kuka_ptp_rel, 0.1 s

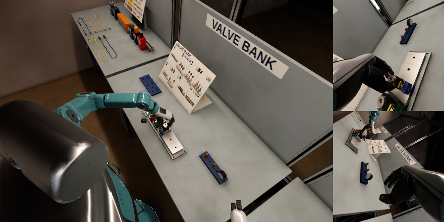R joints 7 28 8 111 71 -63 -60, 481 -260 173, 50 19 -85, 45 78 44, 30, tips 15 24 125, 24 69 125, 6 69 125. L joints 24 53 -31 111 50 -61 9, 459 270 108, 0 0 -100, -89 46 1, 20, tips 15 -29 125, 24 -63 126, 7 -64 125. Torso joints 409. Base. Camera 182 -229 977, 30 53 -79, 87 -49 0

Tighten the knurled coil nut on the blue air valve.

R: GRIP(30.0)
L: PTP_REL {A1 -0.39, A2 -3.89, A3 0.17, A4 1.80, A5 -9.27, A6 -7.98, A7 11.76}
L: GRIP(16.1)
L: SET_thumb({thumb_x 1.2, thumb_y -3.3, thumb_z -0.8})
L: SET_index({index_x 0.1, index_y -3.0, index_z -1.0})
L: SET_middle({middle_x 0.0, middle_y 3.4, middle_z -0.9})
